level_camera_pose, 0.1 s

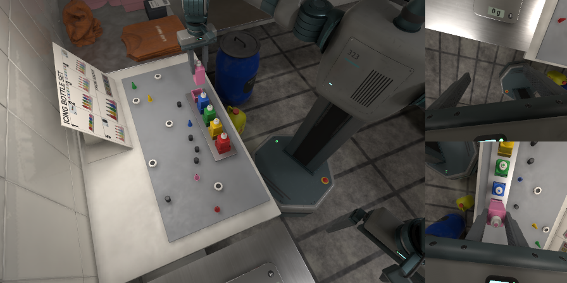R -43 656 699, 0 100 -1, -92 0 -40, 39. L 343 579 41, 0 100 0, -69 0 73, 128. Base. Camera 876, 2 87 49, 100 -2 0
R489664425500600499408500460039 L586645260500600500431500573128 B500500500

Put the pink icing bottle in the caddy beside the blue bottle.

R487678430500600499407500462031
